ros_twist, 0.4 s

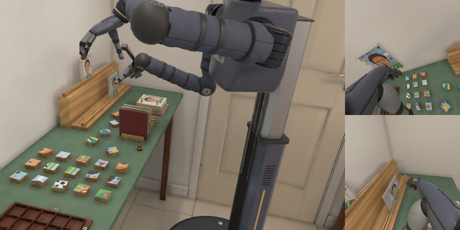R 440 -493 943, 61 -26 -75, -38 -92 1, 96, tips 15 -28 113, 21 122 114, 4 123 115, -12 123 111, -29 119 90. L 508 -29 1182, 0 0 -100, -100 0 0, 96, tips 15 12 123, 21 -106 124, 4 -106 125, -13 -107 122, -28 -104 102. Base. Camera 466 1025 1470, -17 -89 -42, -98 15 8

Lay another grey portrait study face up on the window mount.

right_twist: {linear: {x: 0.129, y: 0.014, z: 0.061}, angular: {x: -0.24, y: -0.60, z: 0.00}}
right_gripper: {position: 0.096}
right_thumb: {thumb_x: 0.000, thumb_y: 0.000, thumb_z: 0.000}
right_index: {index_x: 0.000, index_y: 0.000, index_z: 0.000}
right_middle: {middle_x: 0.000, middle_y: 0.000, middle_z: 0.000}
right_ring: {ring_x: 0.000, ring_y: 0.000, ring_z: 0.000}
right_little: {little_x: 0.000, little_y: 0.000, little_z: 0.000}
left_twist: {linear: {x: 0.000, y: 0.000, z: 0.000}, angular: {x: 0.00, y: 0.00, z: 0.00}}
left_gripper: {position: 0.096}
left_thumb: {thumb_x: 0.000, thumb_y: 0.000, thumb_z: 0.000}
left_index: {index_x: 0.000, index_y: 0.000, index_z: 0.000}
left_middle: {middle_x: 0.000, middle_y: 0.000, middle_z: 0.000}
left_ring: {ring_x: 0.000, ring_y: 0.000, ring_z: 0.000}
left_little: {little_x: 0.000, little_y: 0.000, little_z: 0.000}
cmd_vel: {linear: {x: 0.000, y: 0.000}, angular: {z: 0.000}}
